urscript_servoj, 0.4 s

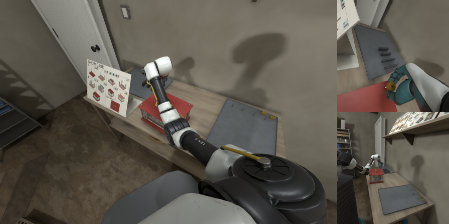R joints 49 1 77 -9 -88 13, 647 -267 183, 0 0 -100, 96 -28 0, 21, tips 15 28 124, 24 64 126, 6 64 125, -10 43 58, -22 41 52. Torso joints 359. Base. Camera 77 -39 637, 58 -30 -76, -45 -89 1
servoj([0.8480, 0.0173, 1.3505, -0.1567, -1.5443, 0.2302])
rq_move(199)
set_thumb([0.015, 0.028, 0.124])
set_index([0.024, 0.064, 0.126])
set_middle([0.006, 0.064, 0.125])
set_ring([-0.010, 0.043, 0.058])
set_little([-0.022, 0.041, 0.052])
set_torso([0.359])
set_base([0.000, 0.000, 0.0000])

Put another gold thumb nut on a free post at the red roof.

servoj([0.8398, 0.0160, 1.3522, -0.1541, -1.5281, 0.2359])
rq_move(238)
set_thumb([0.016, 0.034, 0.123])
set_index([0.023, 0.059, 0.124])
set_middle([0.006, 0.063, 0.124])
set_ring([-0.010, 0.043, 0.057])
set_little([-0.022, 0.041, 0.053])
set_base([0.000, 0.000, 0.0002])
